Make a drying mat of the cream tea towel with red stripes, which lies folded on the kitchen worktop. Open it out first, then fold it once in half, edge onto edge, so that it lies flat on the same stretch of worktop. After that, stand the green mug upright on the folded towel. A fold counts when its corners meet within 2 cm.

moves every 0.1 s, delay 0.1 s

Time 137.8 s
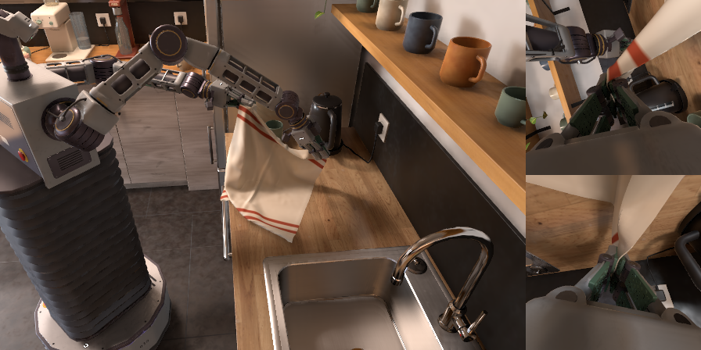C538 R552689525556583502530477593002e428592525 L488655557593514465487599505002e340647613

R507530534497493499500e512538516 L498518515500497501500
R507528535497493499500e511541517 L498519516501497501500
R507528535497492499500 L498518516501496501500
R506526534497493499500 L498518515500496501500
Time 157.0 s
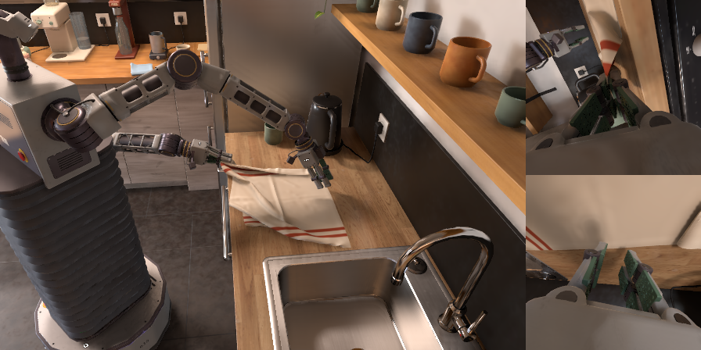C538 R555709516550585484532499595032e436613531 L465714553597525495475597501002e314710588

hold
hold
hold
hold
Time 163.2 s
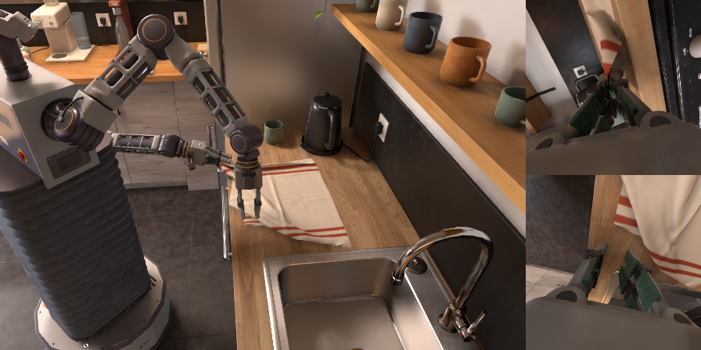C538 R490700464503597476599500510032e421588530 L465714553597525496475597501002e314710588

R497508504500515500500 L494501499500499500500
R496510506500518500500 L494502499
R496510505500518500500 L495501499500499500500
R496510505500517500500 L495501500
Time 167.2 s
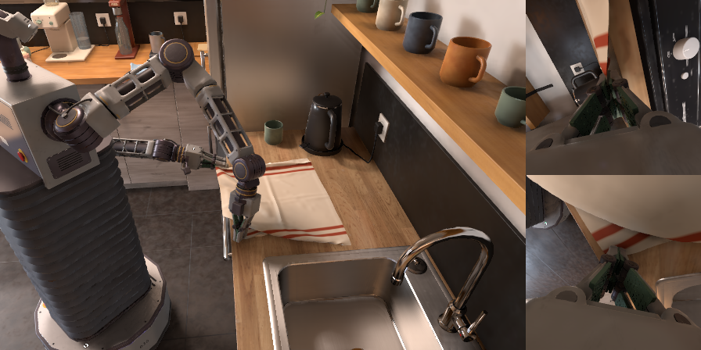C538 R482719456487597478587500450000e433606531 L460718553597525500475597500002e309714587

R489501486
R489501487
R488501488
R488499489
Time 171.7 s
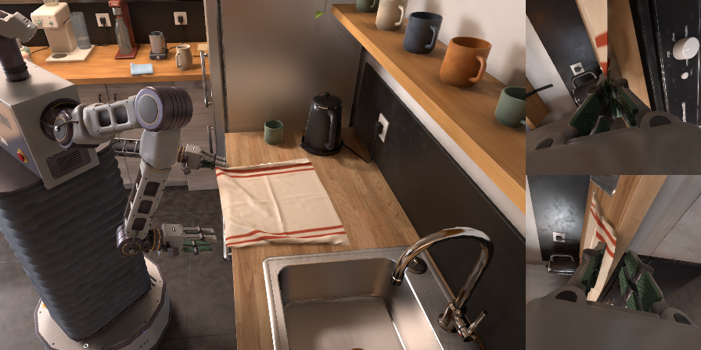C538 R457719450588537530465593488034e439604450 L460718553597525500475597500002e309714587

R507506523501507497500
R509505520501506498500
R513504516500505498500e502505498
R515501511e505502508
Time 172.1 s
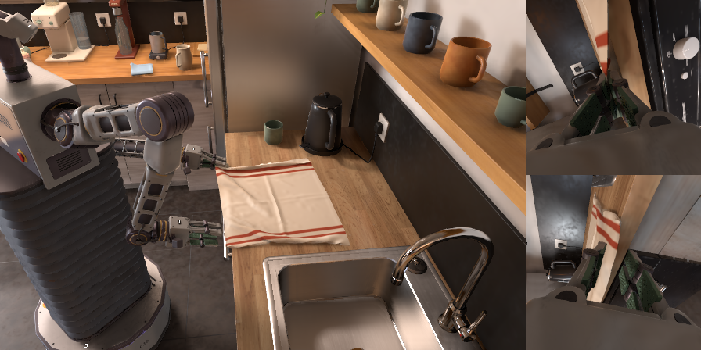C538 R461722460592533521468594493034e439608447 L460718553597525500475597500002e309714587

R515500507e504497509
R513499504
R510498503
R505498501
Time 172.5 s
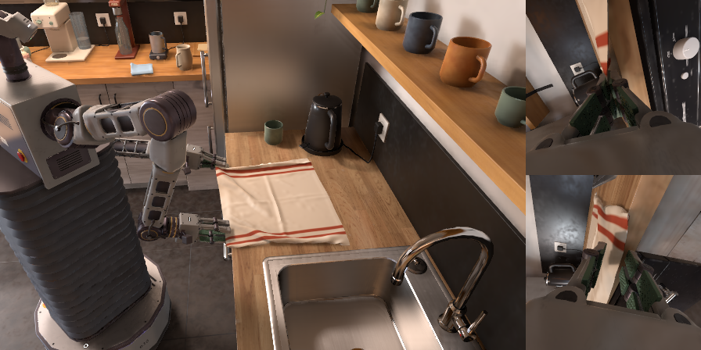C538 R468723463593532519469595493034e441608450 L460718553597525500475597500002e309714587

hold
hold
hold
R499497500500500500466
R499496500
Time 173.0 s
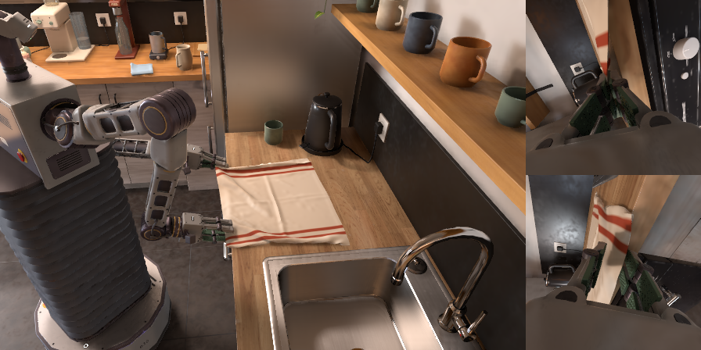C538 R470723464593532519469595494034e441607450 L460718553597525500475597500002e309714587

hold
hold
hold
R500497500
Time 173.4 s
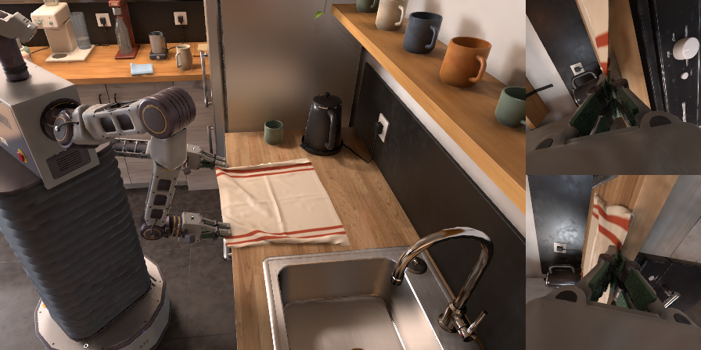C538 R469723464593532519468595494002e440607450 L460718553597525500475597500002e309714587

hold
hold
R500493500 L499496500500499499500
R499489500 L500493500
R498486500 L501490501500499499500
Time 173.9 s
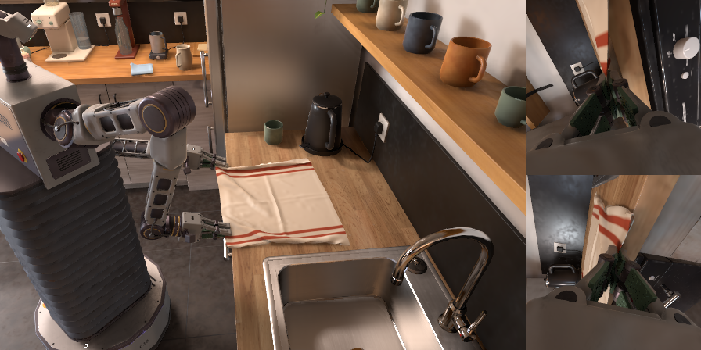C538 R470722464593532519469595494002e440606451 L460717553597525501475597500002e309714586

R498483500 L501488501500498499500
R500478500 L502485501500498499500e509494503
R504475500 L504482501500498499500e512490509
R513473503500500499500e491473520 L507479503500498499500e514489506
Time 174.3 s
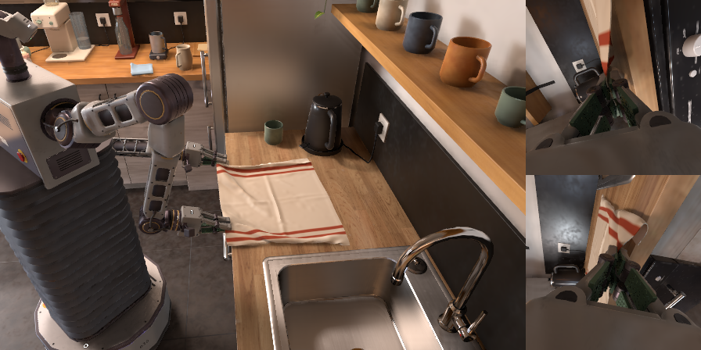C538 R470715464593532519469595493002e439598456 L461713553597523503477597499002e311713586

R523471505500499498500e492474530 L511478503500499498500e515489501
R530471506500499498500e490474531 L516478503e520485504
R534471507501499498500 L520478504501501498500e524478511
R536469508 L521477504e525476510
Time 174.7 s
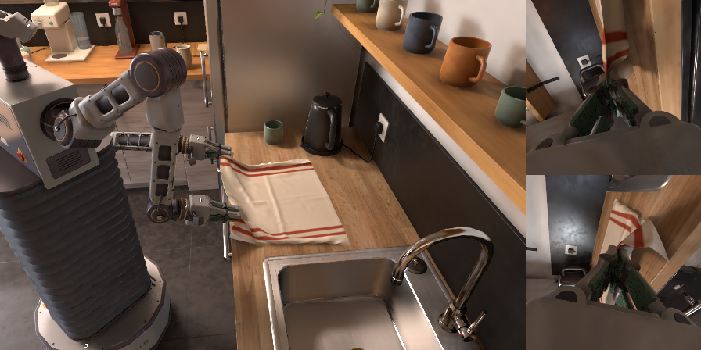C538 R479704465593530520470595493002e434586467 L466704554598521504479598499002e317708588

R536468507500499498500e487479532 L521477504500501498500e523477505
R535468507500499498500e490484534 L521477504500501498500e523474507
R534470508500499498500e488486521 L521478505500501498500e523472507
R532471507e488488510 L519478504500502499500
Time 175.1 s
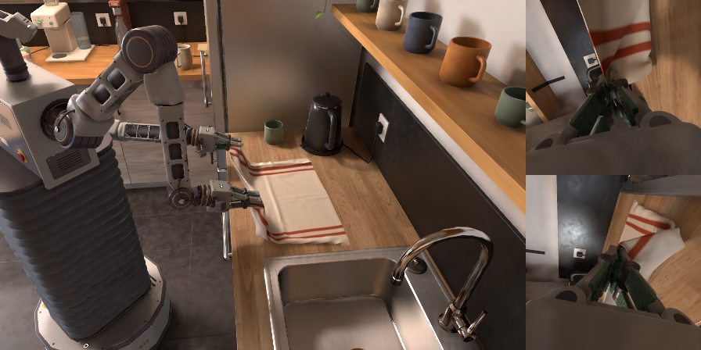C538 R496691469593528522473596494002e428577479 L477695556598518503482598499002e327698592

R529474505500499499500e491491508 L517481503500502499500e518477502
R524477504500499498500e496496515 L514483502e516476503
R519481504e500500522 L511487503500500499500e514477504
R515485504e501501517 L508489503500500499500e512480503
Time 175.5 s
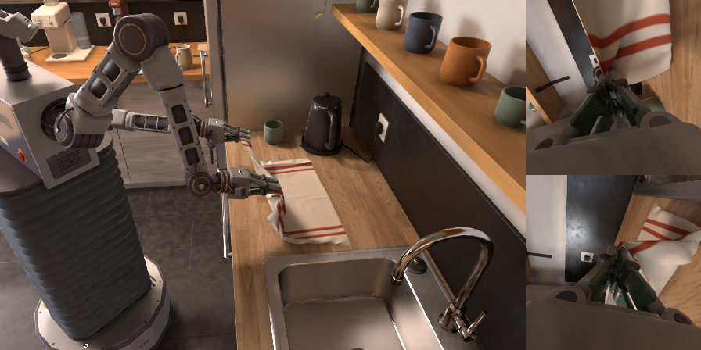C538 R509680472594526523475597494002e423572484 L485688557599516501484599500002e334687594

R512487503500500499500e500500507 L506490502e509484501
R508489502 L504492501e507489499
R506491501 L503494500500501499500
R502494500 L501495500
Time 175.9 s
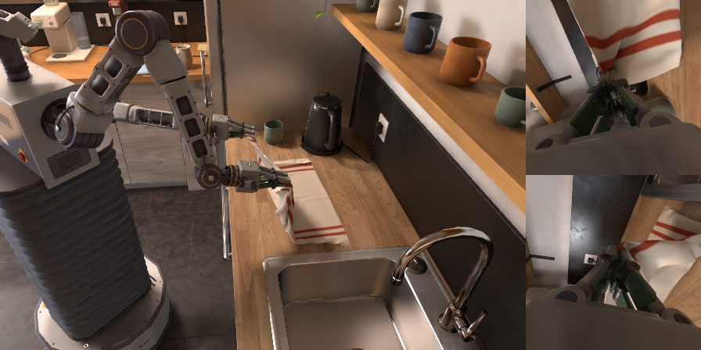C538 R516676473594525523475597494002e422572489 L489684558599516501484599500002e338681596

R499497500
hold
hold
hold
hold
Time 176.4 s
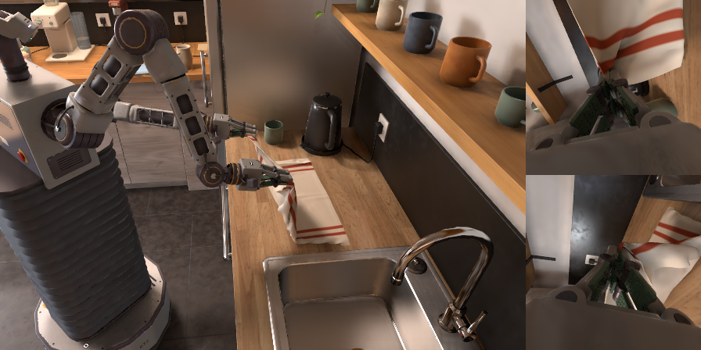C538 R517675473594525523476597494002e422571489 L490684558599515500485599500002e338681595

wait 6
R495500499499499499500 L496500499
R492503499498499499500 L494503499501499501500
R489506498496499499500 L492505499
R486507498495498499500 L491506498500498500500
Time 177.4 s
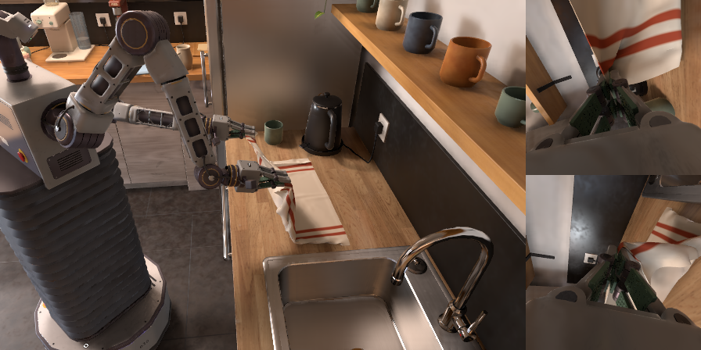C538 R515676473594525523476597491002e422572489 L488685558599516501484599500002e338681596

R482510498493498499500 L489510498500497501500
R478514497492498498500 L487513497500497501500
R474517496490497498500 L484516496500497501500
R470520496488496498500 L481519495500497502500
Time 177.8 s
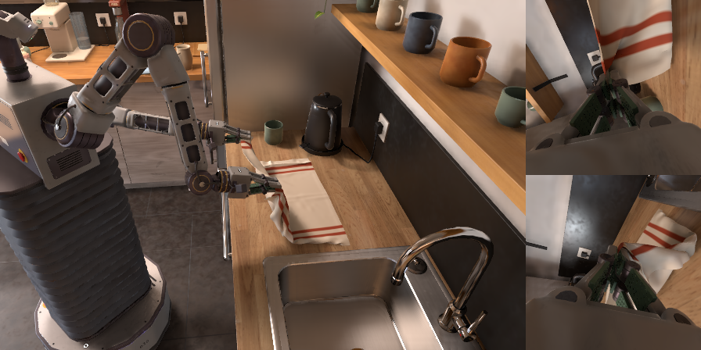C538 R507682472594526524478596480002e425575492 L484691557598517505483599499002e335686595

R467522496488496498500e517518503 L479521496500496502500
R465525497489497498500e519520498 L479523496500496502500
R465526497493498499500 L478524495500496502500
R465526498496499500500 L478523496500495502500
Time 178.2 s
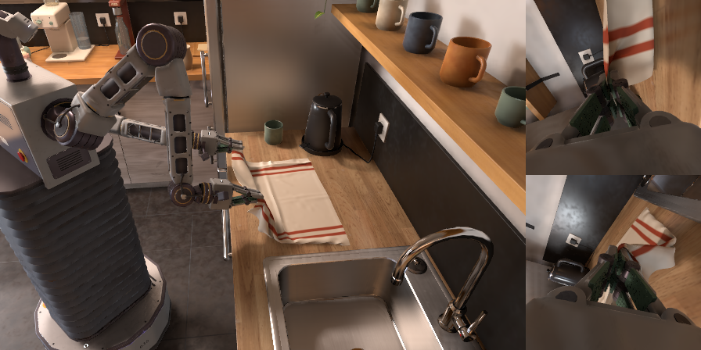C538 R493693471593528523482591463002e432582494 L475701555597520510480598498002e329694595

R466524499498499500500e518521482 L479522497500496502500
R469522499e514517467 L481520497500496502500
R473519499499499500500e510514462 L483517497500497501500
R477515499e507513466 L485514497500497501500
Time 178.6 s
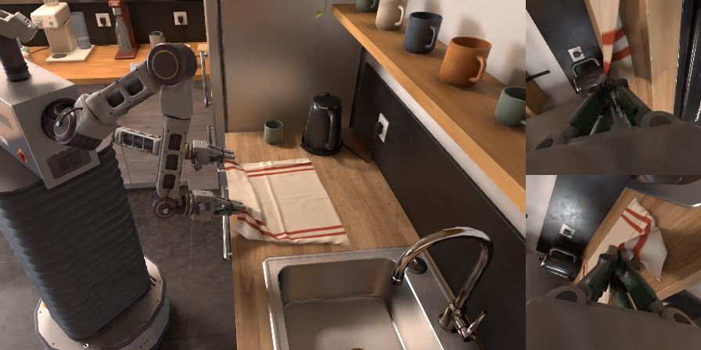C538 R479704470593529523482590460002e439590485 L467711554596523516477597496002e323701593

R481512500499499500500e506512476 L488511499
R485509501499499500500e504510479 L490509500500498501500
R489507501e502507481 L492507500
R491504500499500500500e500505484 L494504499500499501500
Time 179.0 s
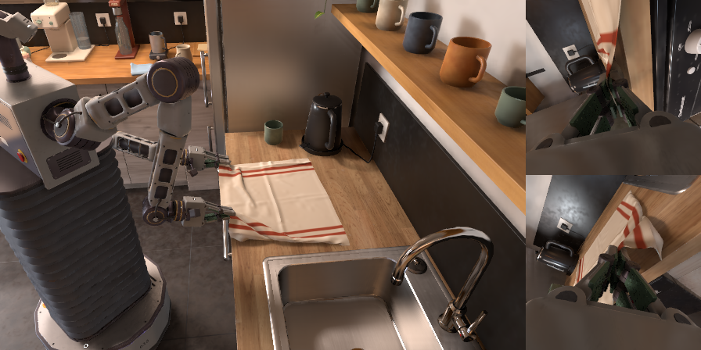C538 R472710470593529524482589459002e442595473 L462716553595524519476597496002e320704592

R494502499
hold
hold
hold
hold
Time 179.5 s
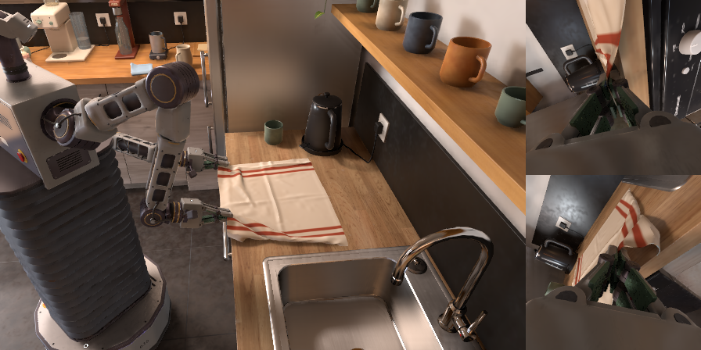C538 R470711470593530523482589458002e442597469 L462717553595525520476597495002e319705592

hold
R499498500500500500516
hold
hold
hold
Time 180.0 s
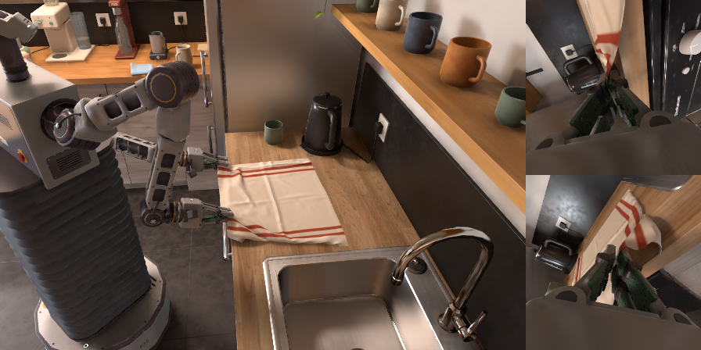C538 R470711470593530523482589458018e442597469 L462717553595525520476597495002e319705592

R499498498501500500500
R501499492506501499500
R504499486510503497500
R505500483511503497500
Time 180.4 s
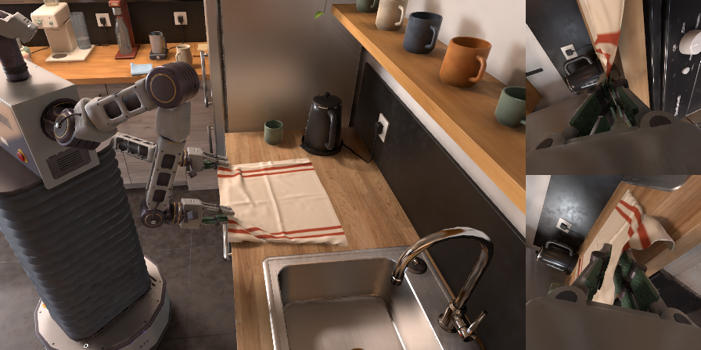C538 R471711468593528524482591461018e442598468 L462717553595525520476597495002e319705592

R505500482510502498500
R503500482508502499500
R502500482505501500500
R502500482504501501500
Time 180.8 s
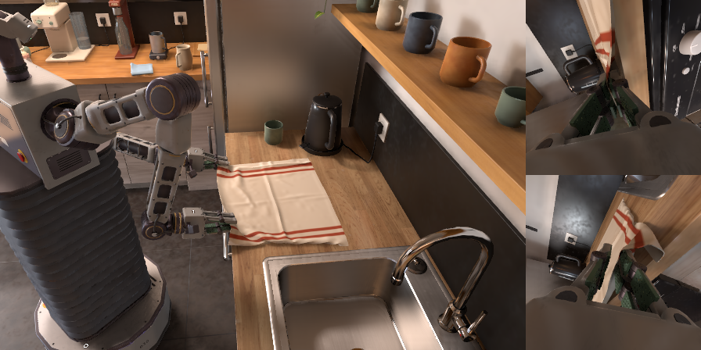C538 R473712461595522524484596476018e442602462 L462717553595525520476597495002e319705592

R502500482504501501500
R502500481504501501500
R502501481504502501500
R503501481504502501500
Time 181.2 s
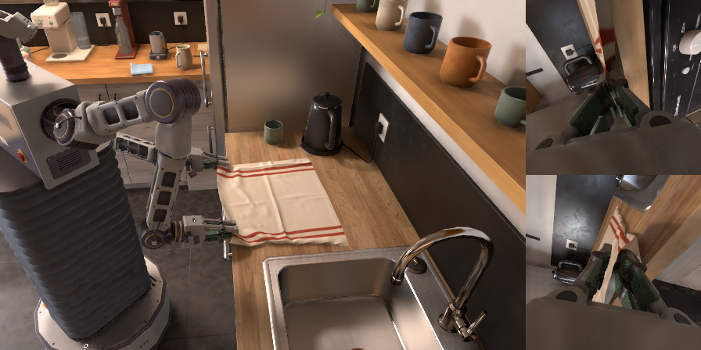C538 R475712453594522524482597482018e443604460 L462717553595525520476597495002e319705592

R502500483504501501500
R500499489
hold
R499498500
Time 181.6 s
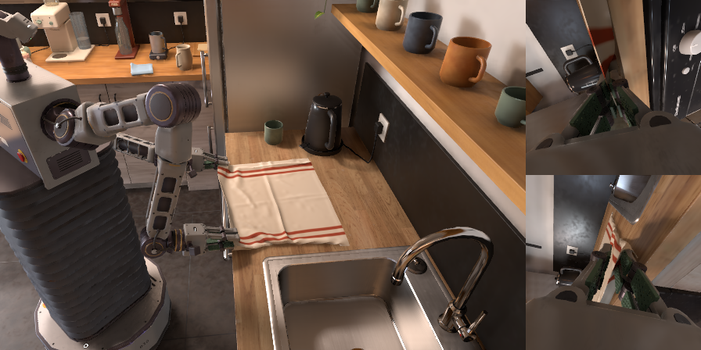C538 R476713446594522524480597487018e443605458 L462717553595525520476597495002e319705592

hold
hold
hold
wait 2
R501498495501500499500
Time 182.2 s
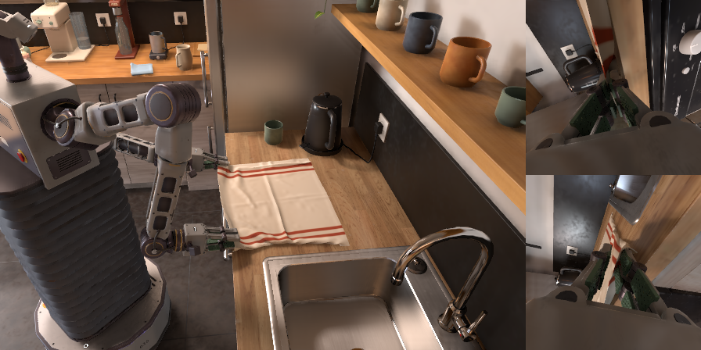C538 R476713446595522524480597487018e443605458 L462717553595525520476597495002e319705592

R503499491501500498500
R503499489501500497500
R504499488
R504499488501500498500
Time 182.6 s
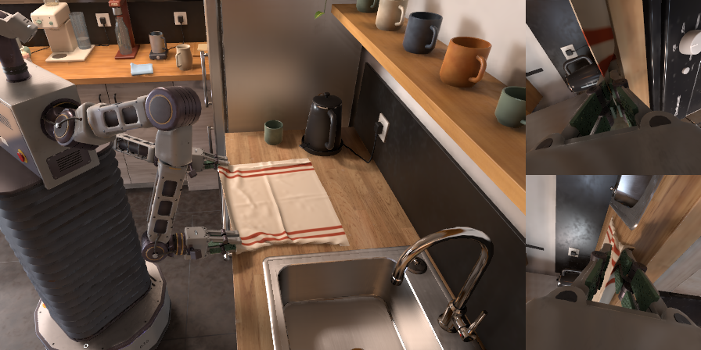C538 R478713442595519524483598489018e443608456 L462717553595525520476597495002e319705592

R503498490500500497500
R501498494
hold
hold
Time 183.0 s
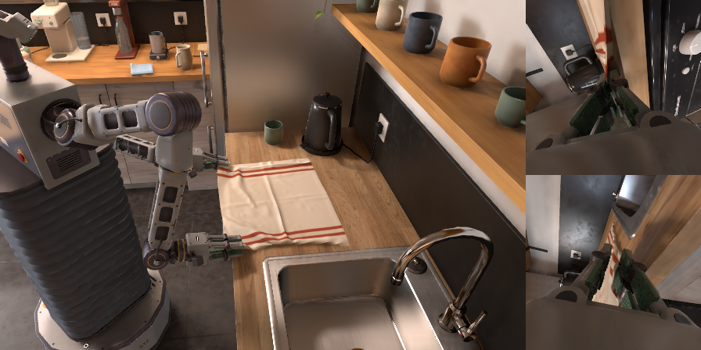C538 R480714439596516525486598489018e443609454 L462717553595525520476597495002e319705592

hold
hold
R502499503
R505501507
R506501509
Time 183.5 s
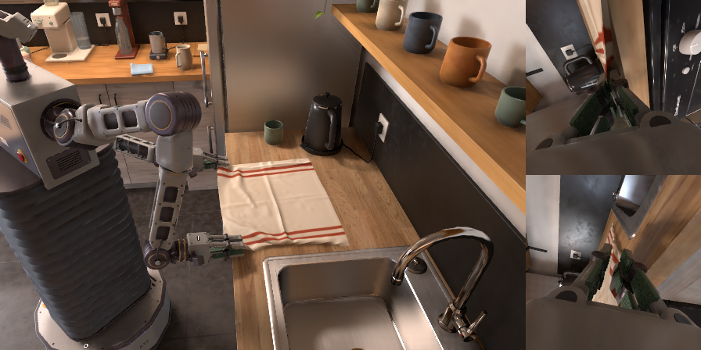C538 R481714440596516524486598489018e443609454 L462717553595525520476597495002e319705592

R505501508
R503499504
R500498501
hold
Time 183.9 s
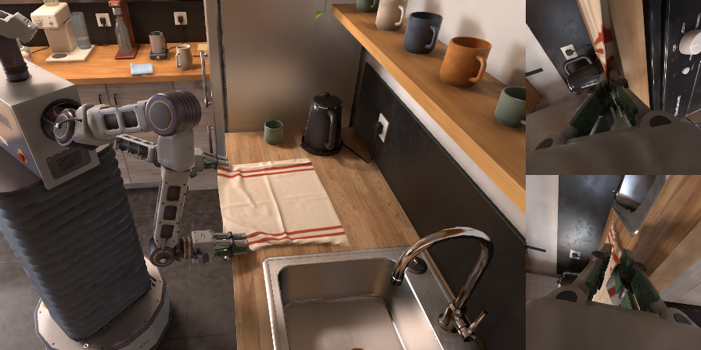C538 R483715442596516524486598489018e443609454 L462717553595525520476597495002e319705592

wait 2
R500499502501500500482
R501499504
R500498503
hold
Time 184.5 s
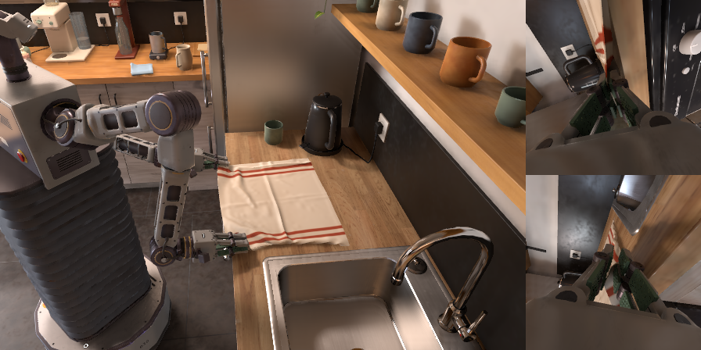C538 R484715443596516525486598490005e443609454 L462717553595525520476597495002e319705592

hold
hold
R497496498 L499497499
R495493496 L499495499
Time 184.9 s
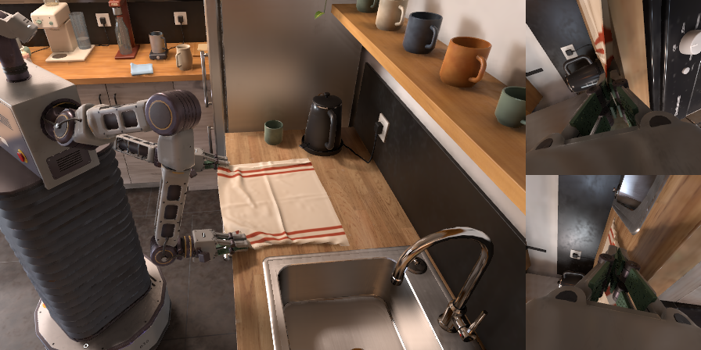C538 R484715443596516524486598490002e443609454 L462717553595525520476597495002e319705592

R493490494 L499492500500500499500
R492487492 L499490500
R491484490 L500488500500500499500
R491480490 L501487499500500498500
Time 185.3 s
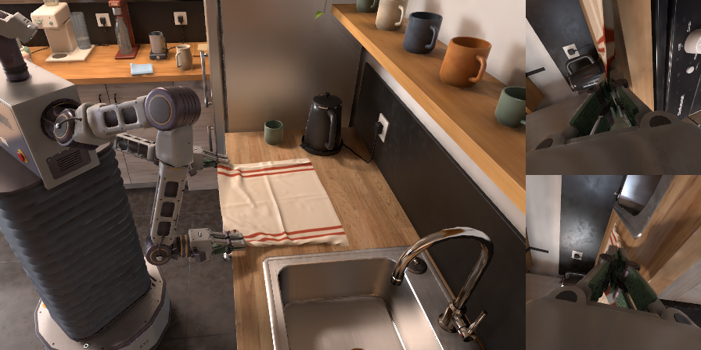C538 R481711440596517524486598490002e443607456 L462714553595524520477597495002e319705592

R497474491498500500500 L502485499
R505469494497500502500 L504483499501501499500
R513467499496500503500 L507482499501502499500
R518467502496499503500 L509483500500502499500
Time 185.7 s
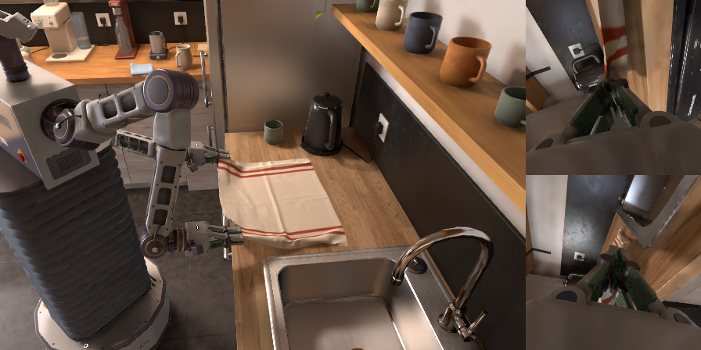C538 R482700437595520524483598487002e441599463 L464708553596522519479598496002e321703592

R519468503496499503500 L509483501e511489501
R518470503496500503500 L508483500500501499500e511489501
R515473502496500503500 L506485499500502499500
R512477501497500502500 L505488499
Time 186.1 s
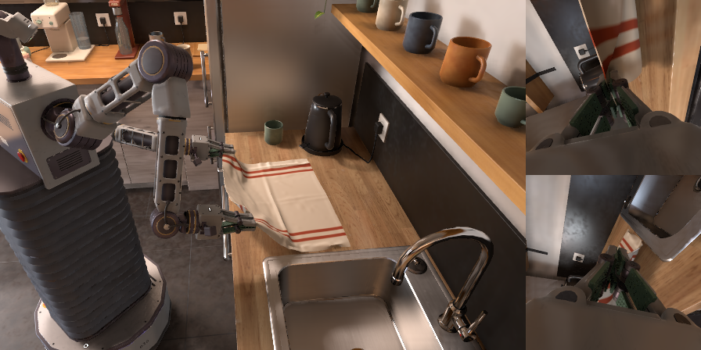C538 R490687439594526524479596481002e437587477 L468702553596521517480598496002e325699593

R509481501497500502500 L504490500
R508485502 L503491499500501500500
R506488501499499501500 L502493500
R503491501 L501495500
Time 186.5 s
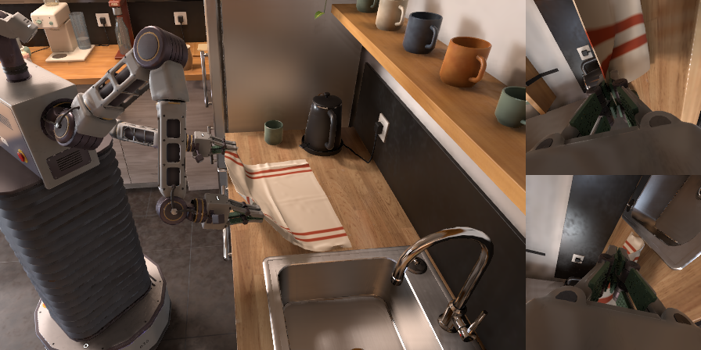C538 R495680440593529523476594477002e433582485 L471698553597520515480598497002e327697593

R500494500499500500500 L500496500500500499500
hold
hold
hold
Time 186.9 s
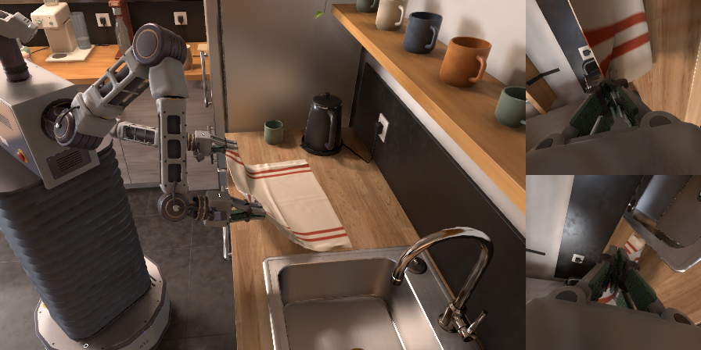C538 R496678440593529523476594476002e432581487 L471697553597520515481598497002e328697593

R499498500
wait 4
R496501499 L497500499
R494505499501500500500 L496502499
R492510498 L494504500
R490513497502500500500 L493506500
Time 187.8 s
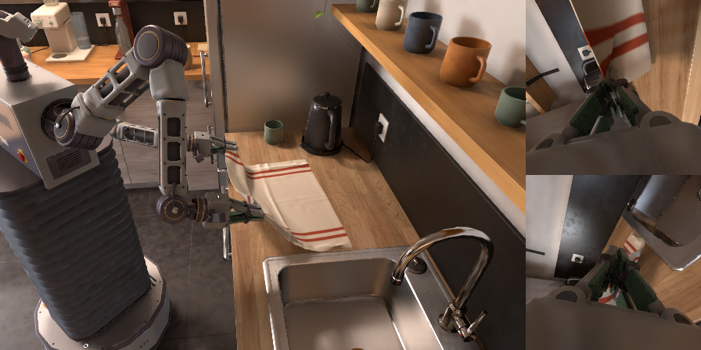C538 R495680439593529524476594477002e433582486 L471699553597520515481598497002e327697593

R487516497502501500500 L491509500500499501500
R485521497502501500500 L490511500500498501500
R482526496503501500500 L488513500
R479530495503501499500 L486516499500498500500
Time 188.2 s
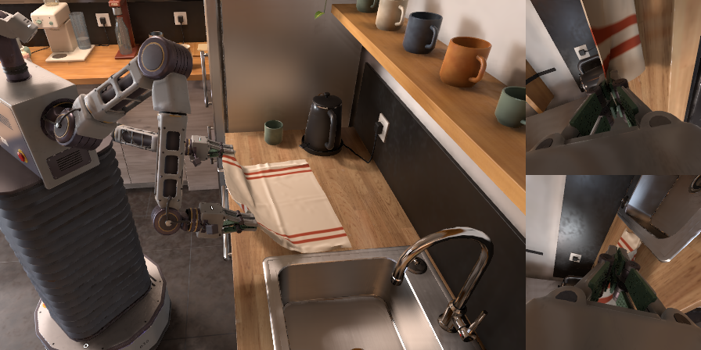C538 R489689438593529523476595480002e436586480 L467703553596521517480598496002e325700593

R477533495504500499500 L485517499500498501500
R477535495504500500500 L485518500500498501500
R477535495504501500500 L485518501
R479532496504501500500 L485517500
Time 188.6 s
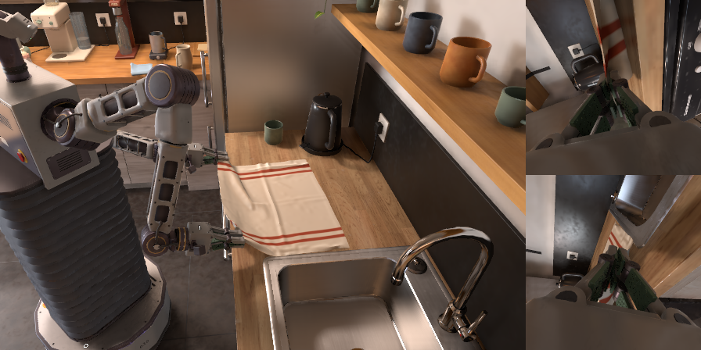C538 R480705436593526524477596486002e442598467 L461712553596522519479598495002e320704593

R481528497503501501500 L487514500
R484523498503501501500 L489512499
R487518498503501501500 L491509500
R490515498 L492507500
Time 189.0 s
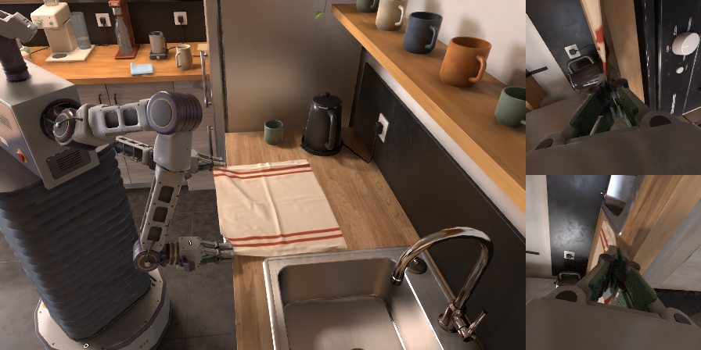C538 R473717435594525524476597491002e444610455 L456718552596522519479598495002e315708593

R492511499502500500500 L494505500e500500501
R494507500 L495503500
R496503500 L497501500
hold
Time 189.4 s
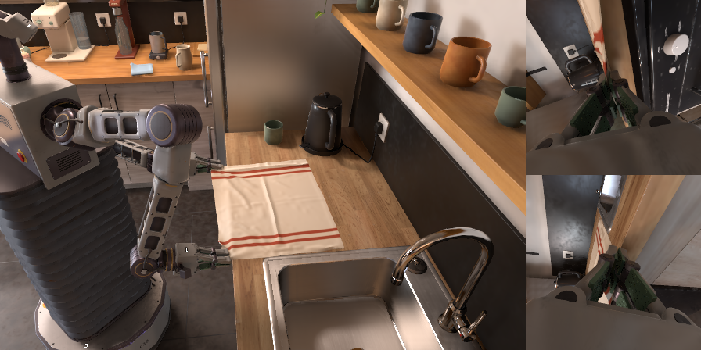C538 R470722434594525524476597494002e443615450 L454721552596522519479598496002e313709594

hold
hold
hold
R498500500500501500532 L499499500500499500532
R498501500 L499500500
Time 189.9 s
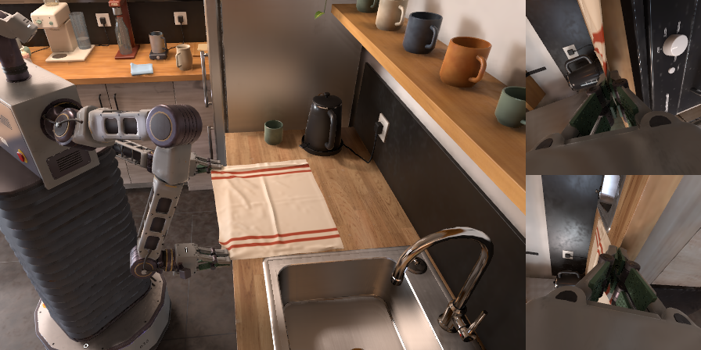C538 R470722434594525524476597493002e444615450 L454721552596522519479598495002e313709594

R499502500 L498500500
R499502499 L498500500
R498502500 L498501500
R498502500
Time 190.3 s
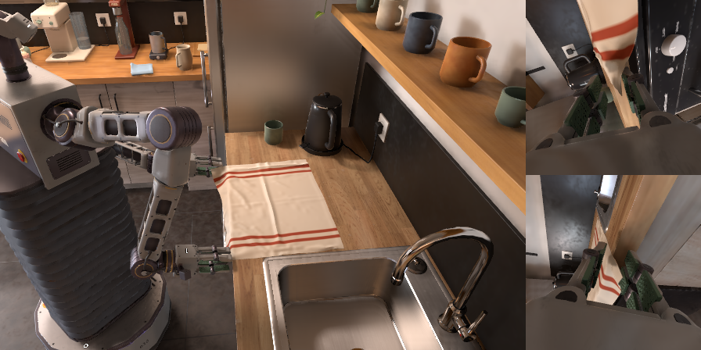C538 R470724434594525523476597494034e443616449 L454722553596522520479598495034e313709593

L499499500
hold
hold
hold
